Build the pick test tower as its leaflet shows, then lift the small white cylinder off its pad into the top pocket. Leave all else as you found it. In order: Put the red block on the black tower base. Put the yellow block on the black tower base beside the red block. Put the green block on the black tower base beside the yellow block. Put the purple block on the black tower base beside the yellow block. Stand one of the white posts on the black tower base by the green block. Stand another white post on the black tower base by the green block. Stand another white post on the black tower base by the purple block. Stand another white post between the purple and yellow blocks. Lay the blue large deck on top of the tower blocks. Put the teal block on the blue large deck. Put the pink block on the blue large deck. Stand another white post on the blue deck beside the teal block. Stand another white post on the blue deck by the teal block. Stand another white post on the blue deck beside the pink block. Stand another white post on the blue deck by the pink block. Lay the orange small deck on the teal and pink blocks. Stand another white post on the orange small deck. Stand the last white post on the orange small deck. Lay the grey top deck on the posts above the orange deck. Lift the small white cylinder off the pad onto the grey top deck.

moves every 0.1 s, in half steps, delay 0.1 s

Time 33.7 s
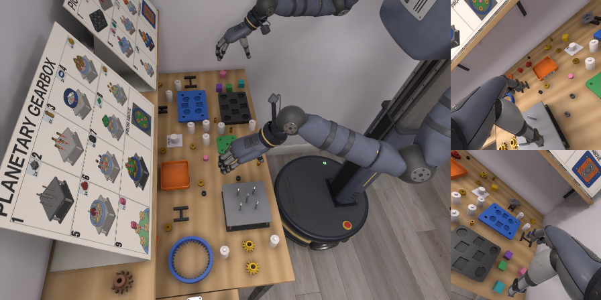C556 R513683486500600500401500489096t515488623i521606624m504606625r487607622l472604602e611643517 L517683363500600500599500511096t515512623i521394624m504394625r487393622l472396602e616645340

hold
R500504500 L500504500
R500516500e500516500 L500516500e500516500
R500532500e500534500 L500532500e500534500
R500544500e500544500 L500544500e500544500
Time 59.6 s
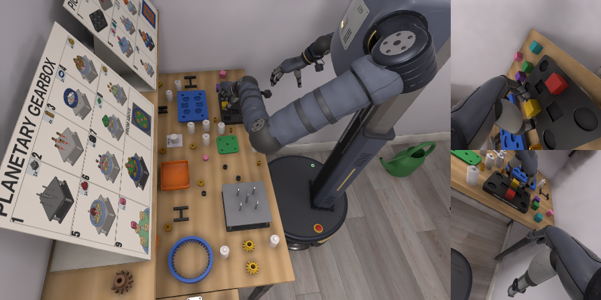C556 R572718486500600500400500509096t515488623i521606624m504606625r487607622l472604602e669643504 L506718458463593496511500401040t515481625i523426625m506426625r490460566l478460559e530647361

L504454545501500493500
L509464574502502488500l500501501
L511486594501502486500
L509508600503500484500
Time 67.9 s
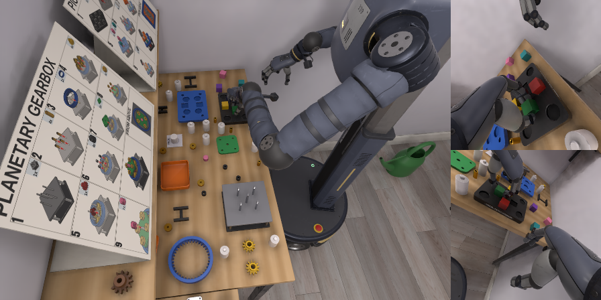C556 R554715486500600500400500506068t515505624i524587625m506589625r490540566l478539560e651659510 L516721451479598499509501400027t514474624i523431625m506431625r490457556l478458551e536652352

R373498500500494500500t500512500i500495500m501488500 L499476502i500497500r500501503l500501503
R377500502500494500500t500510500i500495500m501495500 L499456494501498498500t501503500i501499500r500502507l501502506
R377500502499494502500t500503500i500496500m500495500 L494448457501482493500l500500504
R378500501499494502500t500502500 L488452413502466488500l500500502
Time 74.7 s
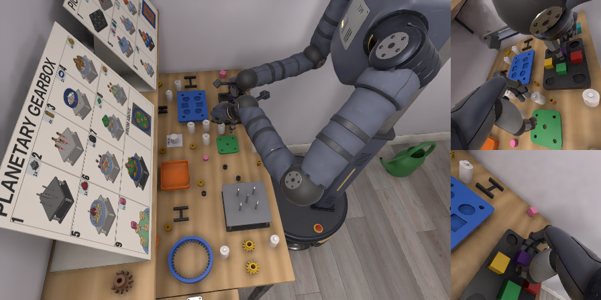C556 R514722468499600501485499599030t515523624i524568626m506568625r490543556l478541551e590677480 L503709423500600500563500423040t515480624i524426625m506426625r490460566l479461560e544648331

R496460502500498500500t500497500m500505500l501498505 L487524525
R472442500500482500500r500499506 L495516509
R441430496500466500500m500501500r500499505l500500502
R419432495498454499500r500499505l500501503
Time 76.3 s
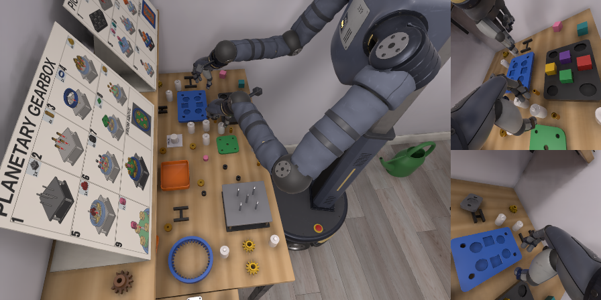C556 R483700466500600500430500571040t515519624i524574626m506574625r490540566l479539559e568669490 L501714428500600500563500423033t515477624i524428625m506429625r490460566l479461560e544651335

L506538502t500496500i500504500m500505500
L503528503t500496500i500504500m500505500
L503514503t500496500i500504500m500505500
Lt500496500i500504500m500505500
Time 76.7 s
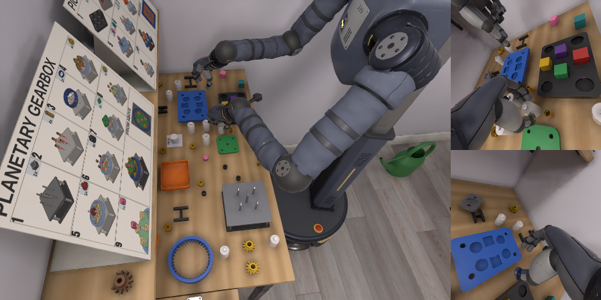C556 R483700466500600500430500571040t515519624i524574626m506574625r490540566l479539559e568669490 L502721428500600500563500423025t515473624i524433625m506434625r490460566l479461560e545652336

L500500500t500501500i500504500m500500499
Li500504501
Li500502500m500499499
L500498500t500491498i499501499m500504499l500500499
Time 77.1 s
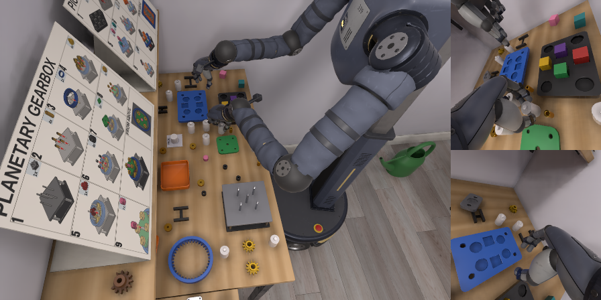C556 R483700466500600500430500571040t515519624i524574626m506574625r490540566l479539559e568669490 L502721428500600500563500423024t515474625i524437626m506434625r490460566l479461560e545652337

L500484500t501485497i499503498m500507499r500500497l500500497
L501466506498500499500t501490498i499502499m500505499l501500497
L505452522495500496500t501491498i499504499m500506499r500500497
L513448544491500492500t501490498i499506499m500507498r500500497l501499497
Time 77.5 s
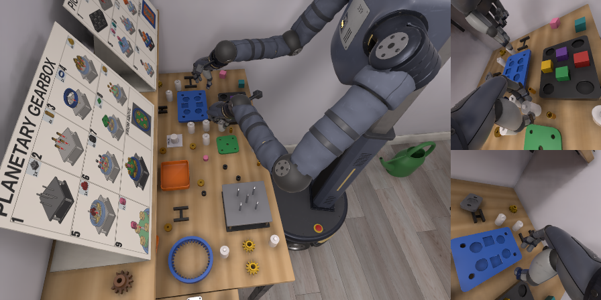C556 R483700466500600500430500571040t515519624i524574626m506574625r490540566l479539559e568669490 L502715430501600499563498423021t515471624i524435625m506435625r490460563l479461557e543651337

L518466564486500489500t501489497i499506498
L520492573485500487500t500487496m499507497r500500497l500500498
L517514555486500491500m499507497r500500497l500500498
L510520529493500496500l500500498
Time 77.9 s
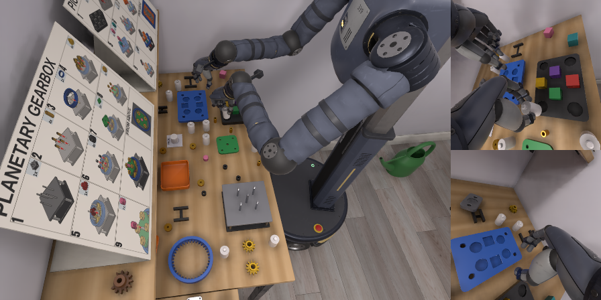C556 R483700466500600500430500571040t515519624i524574626m506574625r490540566l479539559e568669490 L506711442508599490563487423020t515471624i523436625m506436625r490460560l479461554e538652348

L505514507t501486496r500499497l500499498
L501504498i499506498m500508497
Ll500499499
Lr499499499l500499499
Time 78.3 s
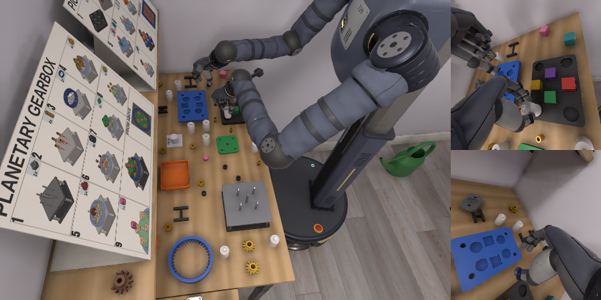C556 R483700466500600500430500571040t515519624i524574626m506574625r490540566l479539559e568669490 L507713444509599488563485424020t515471624i523436625m506436625r491459557l479460552e537653353

Lt500485496
hold
L501502498497500503500i500507498m500509496r500498499
L504506498494502508500t501484495
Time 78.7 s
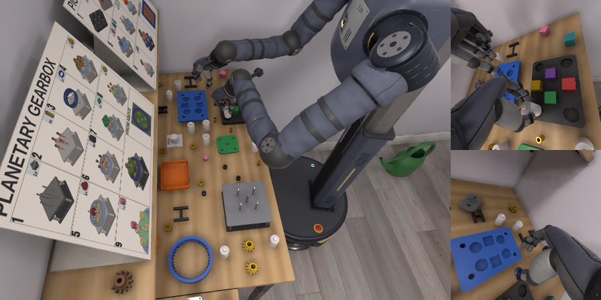C556 R483700466500600500430500571040t515519624i524574626m506574625r490540566l479539559e568669490 L507713444509599488563485424020t515471624i523436625m506436625r490459556l478459551e537653353

L504510501492502509500l500499500
L502516501
L499516502500500503500
L497510503505500504500
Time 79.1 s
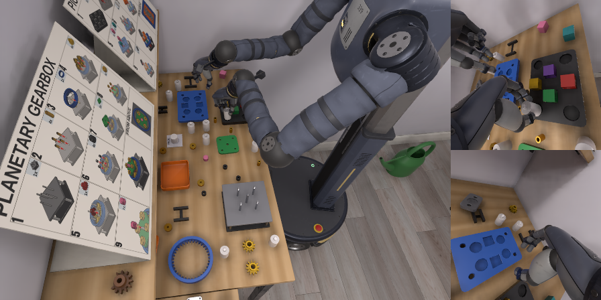C556 R483700466500600500430500571040t515519624i524574626m506574625r490540566l479539559e568669490 L507716444504599484563485424019t515471624i524437625m506436625r490457556l478458551e538654355

L500506500511500509500
L506508492519500515500e525510463
L509508489519500515500
L505506494
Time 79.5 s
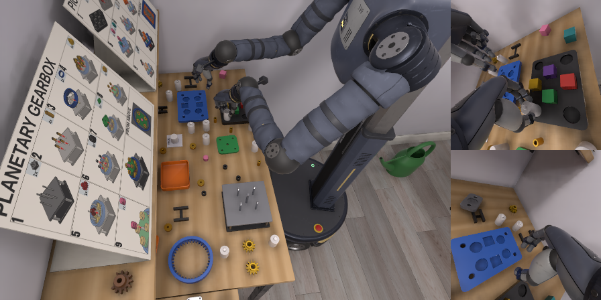C556 R483700466500600500430500571040t515519624i524574626m506574625r490540566l479539559e568669490 L508718443495600495564499423019t515471624i524437625m506436625r490457556l478458551e542656349

hold
hold
hold
Lt500492498i499503499m500505498
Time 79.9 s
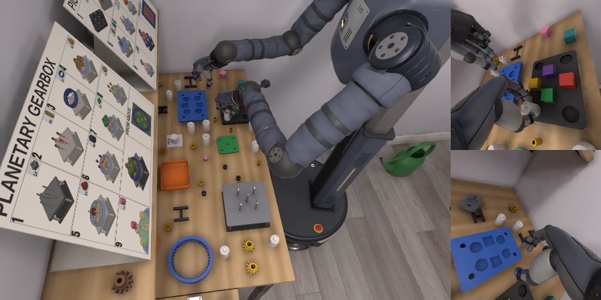C556 R483700466500600500430500571040t515519624i524574626m506574625r490540566l479539559e568669490 L508718443494600496564500423019t515471624i524437625m506436625r490457556l478458551e543657348

L501500498t500501500i500501500m500501500
Lt500502500i500498500m500499500
Lt500502500i500497500m500497500
Lt500503500i500496500m500496500
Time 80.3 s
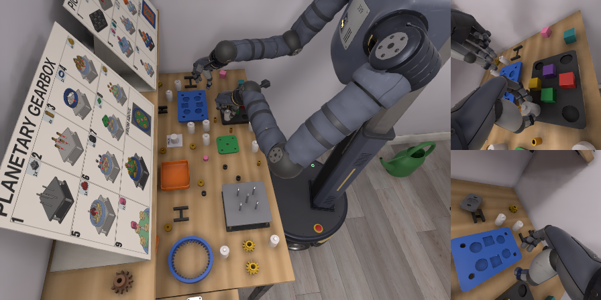C556 R483700466500600500430500571040t515519624i524574626m506574625r490540566l479539559e568669490 L508718443494600496564500423024t515474624i524435625m506435625r490457556l478458551e543657348

Lt500507500i500492500m500491500r500501502l500501501
Lr500503503l501502505
Li500494500r500501505l500501503
Li499497501r500501503l501502505
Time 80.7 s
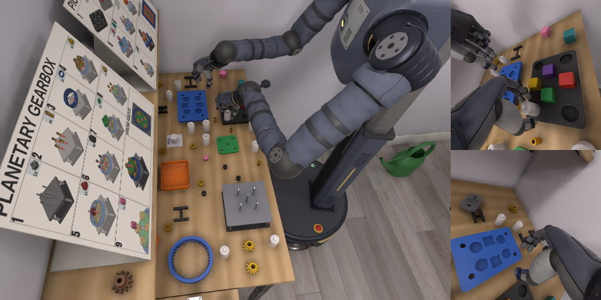C556 R483700466500600500430500571040t515519624i524574626m506574625r490540566l479539559e568669490 L508718443494600496564500423038t515480624i524427625m506426625r490459559l478460555e543657348

Lr500499504l501501504
Lr500500504
L499498502l500500502
Lr500500502
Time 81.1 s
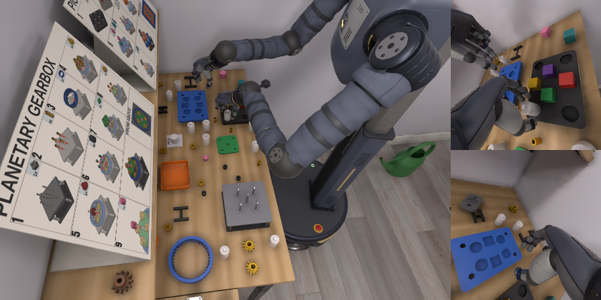C556 R483700466500600500430500571040t515519624i524574626m506574625r490540566l479539559e568669490 L508718443494600496564500423040t515481624i523426626m506426625r490459563l479461558e543657348

Lr500500502l500500501
L500486500r500501501
L500464503r500501501
L518448497501506498500
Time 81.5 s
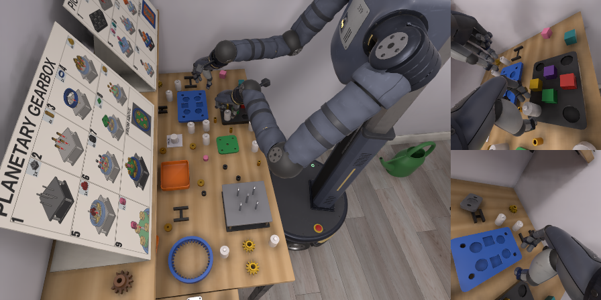C556 R483700466500600500430500571040t515519624i524574626m506574625r490540566l479539559e568669490 L508714443494600496564500423040t515481624i523426626m506426625r490460565l478461559e542656348

L549440481503516497500
L578460465504524495500
L598502456505530491500e522484432
L591532461505528491500e526490443
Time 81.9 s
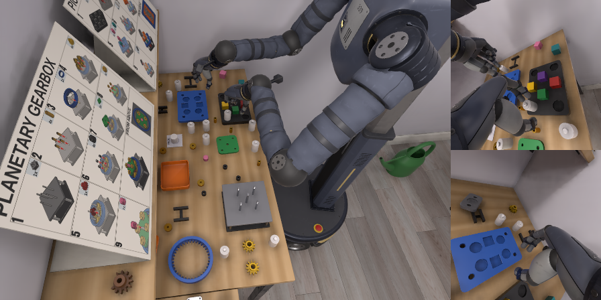C556 R483700466500600500430500571040t515519624i524574626m506574625r490540566l479539559e568669490 L520706439496600499553501415040t515481624i523426626m506426625r490460566l478461559e543653340

L564538472502520494500
L534530484500512497500
L512516495
hold
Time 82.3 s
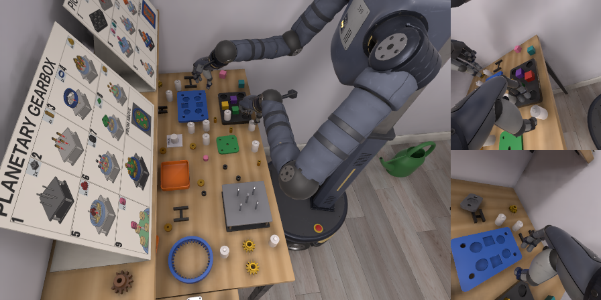C556 R483700466500600500430500571040t515519624i524574626m506574625r490540566l479539559e568669490 L532713433500600500541500409040t515481624i523426626m506426625r490460566l479461559e548652332

hold
hold
L501520498t500495500i500506500m500504500
L503540497
L504538498501500498500i500506499m500504500
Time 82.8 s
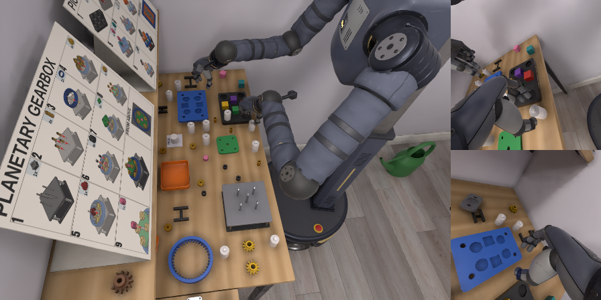C556 R483700466500600500430500571040t515519624i524574626m506574625r490540566l479539559e568669490 L532716433500600500541500409035t515479624i523429626m506428625r490460566l479461559e549653332

L501526498t500496500i500506499m500504500
L500514497i500505500m500504500
Lt500496500m500504500
L500500500t500496500i500504500m500504500
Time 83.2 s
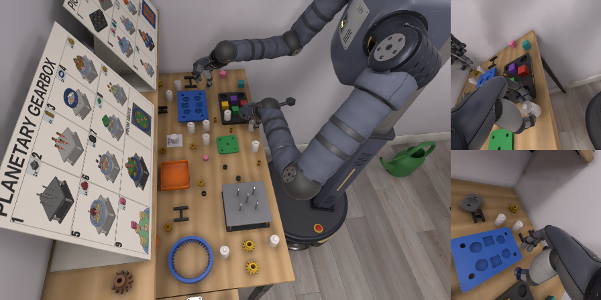C556 R483700466500600500430500571040t515519624i524574626m506574625r490540566l479539559e568669490 L532721433501600500541500409026t515475624i523435625m506432625r490460566l479461559e550654332

Lt500501500i500499500m500504500
Li500499500m500504500
L500498500m500505500
L499482502t500492498i500504499m500501499
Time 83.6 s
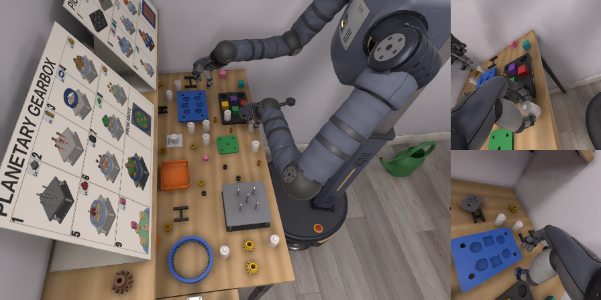C556 R483700466500600500430500571040t515519624i524574626m506574625r490540566l479539559e568669490 L532721433500600500541500409024t515475624i524435626m506437625r490460566l479461559e550654332

L496464507497502500500t501486497i499506498m500502498r500500497l500500497
L489450522494512498500t500489498i500505499m500500499l501500497
L481450539488522495500t501490498i499505499m500503499r500500497
L476468555484528495500t501490498i499506499m500505499r500500497l501499498
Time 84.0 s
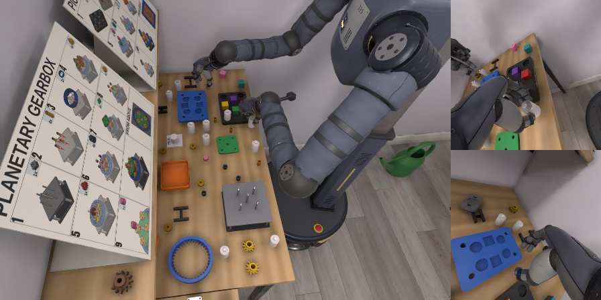C556 R483700466500600500430500571040t515519624i524574626m506574625r490540566l479539559e568669490 L531715434501600498538498408021t515472624i524436625m506436625r490460563l479461557e546652334

L473492561481530495500t501488497i499508498m500506498l501500498
L482510547485524496500t501489498i499507498r500500497l500500498
L491518526493514499500t501487497i499507498r500500497l500500498
L498514509497506500500t502485496i498508497m499507497l500500498
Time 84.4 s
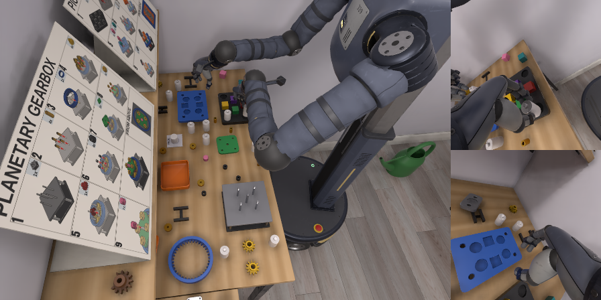C556 R482700467500600500430500571040t515519624i524574626m506574625r490540566l479539559e568669490 L526712445503599486519486403020t515472624i524437626m506437625r490460561l479460555e532647350

Lt502487497i499507498m499506498r500499497l500499498
Lt501489497i499506498m500505498l500499498
hold
L500502500m500504498r499499499l500499499
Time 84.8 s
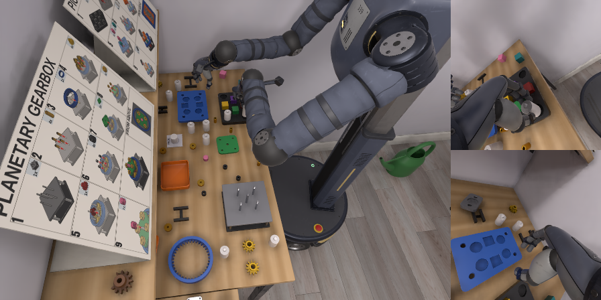C556 R483700466500600500430500571040t515519624i524574626m506574625r490540566l479539559e568669490 L526713446502599485516484403020t515472624i524437625m506437625r490459557l479459552e532647352

L501512498503498497500
L503522497505498494500
L502518501507500495500r500498499
L501508506510500500500
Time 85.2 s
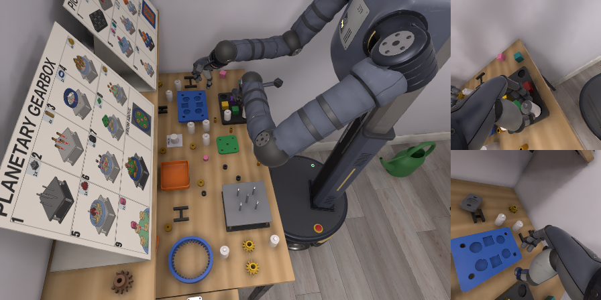C556 R483700466500600500430500571040t515519624i524574626m506574625r490540566l479539559e568669490 L526716446505599487517486402020t515472624i524436625m506437625r490458556l478458551e533649351

L503508497519500502500
L504510485526500503500
L503508487519500502500t502486496i499507498m500505498
Lt502485496i499508498
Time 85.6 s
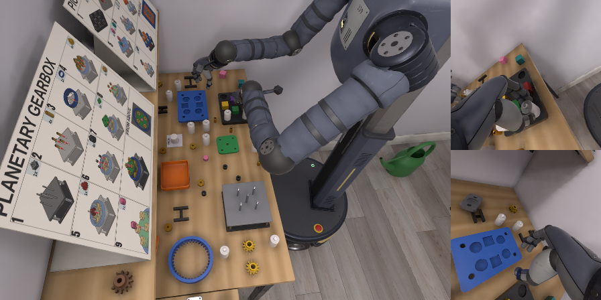C556 R483700466500600500430500571040t515519624i524574626m506574625r490540566l479539559e568669490 L527718445504600501517500401020t515472624i524437625m506437624r490457556l478458551e537650344

Lt502489498i499506499m500504499
Lt501489497i499506498
R500496500 Lt501492498i499505499m500503499
R501478493500494500500 Lt500497499i500502499m500501499
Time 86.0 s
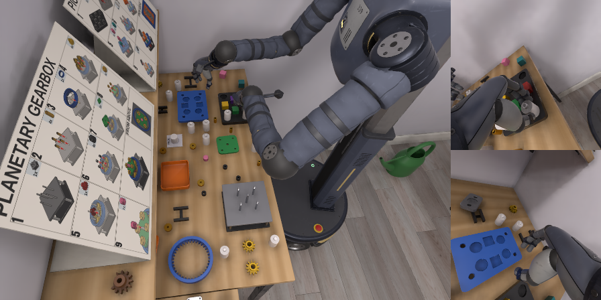C556 R483700466500600500430500571040t515519624i524574626m506574625r490540566l479539559e568669490 L527718445503600502517501401020t515472624i524437625m506437625r490457556l478458551e538650344

R498454483500486500500 Lt500501500i500499500m500499500
R496426473500472500500 L500500500t500502500i500498500m500498500
R495404465500460500500e466478513 L498500499t500503500i500496500m500497500
R495390459500454500500e457472514 L498498499t501504500i500496500m500496500
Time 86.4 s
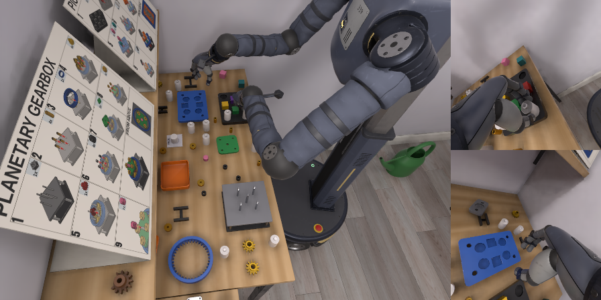C556 R482688462500600500420500560040t515519624i524574626m506574625r490540566l479539559e563667492 L527718445504600502517501401024t514474624i524435625m506435625r490457556l478458551e538650344

R493384458500450500500e447464511 L498494499t501506500i500491500m500492500r500502504l500501501
R493388458500448500500e434450526 L499476502m500493500l501502505e490488497
R495398459500450500500e429434543 L501456498t500503500m500495501r500502507l500501504e488480490
R496426471498460499500e443440541 L506442471r500500504l500501503
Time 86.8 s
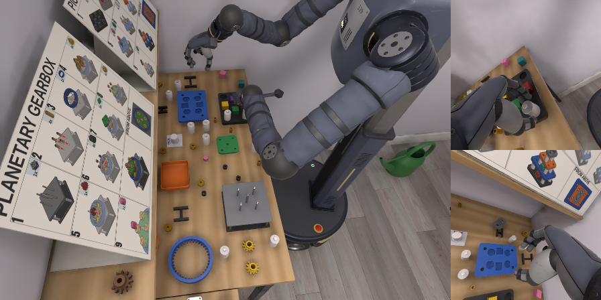C556 R481667454499600500405499531040t515519624i524574626m506574625r490540566l479539559e554660495 L526716445503600502517501401037t515479624i524427625m506428625r490459559l478460553e537649344

R498456480498472499500e465456531 L511440436499500502500r500500502l500500502
R500480487e483478517 L517464400m500499500r500500502
R501492493500496500500 L522492381499500502500r500500502l500500502
L523514377497500503500r500500502
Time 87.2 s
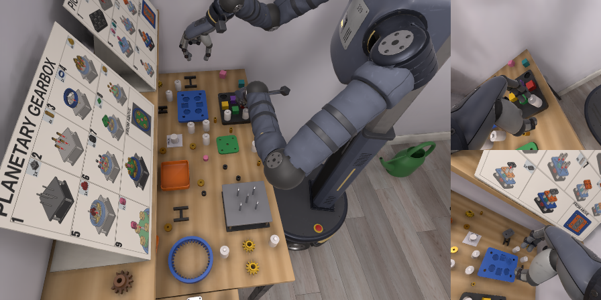C556 R480656449500600500400500510040t515519624i524574626m506574625r490540566l479539559e545650502 L528705433502600501517501401040t515481624i524425625m506426626r490459563l478460556e538642330

L521524386r500500502l500500502
L513532418
L507534454r500501501l501500501
L504524480
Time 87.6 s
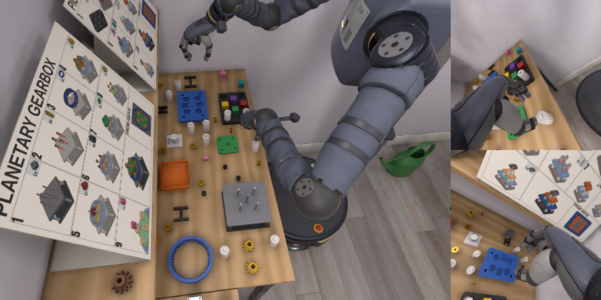C556 R480656449500600500400500509040t515519624i524574626m506574625r490540566l479539559e545650502 L532710408501600501517501401040t515481624i524425625m506425625r490459566l478460559e551633312

L499510494499500502500
Ll500501501
L502498501
Lt500496500i499504500m500504500
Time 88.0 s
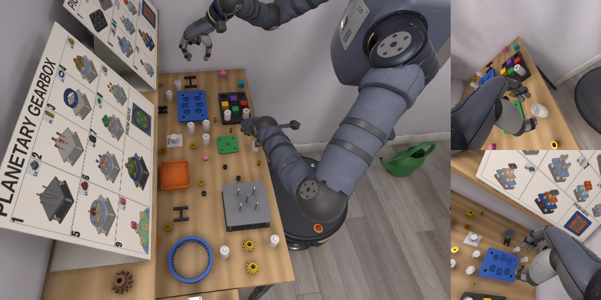C556 R480656449500600500400500510040t515519624i524574626m506574625r490540566l479539559e545650502 L533713407500600500517500401040t515481624i524425625m506425625r490460566l479461559e551634311

L503502500t500495500i499505500m500505500
L504510501i500505500m500505500
L504524501t500496500i500505500m500505500
L502534501t500497500i500505500m500505500
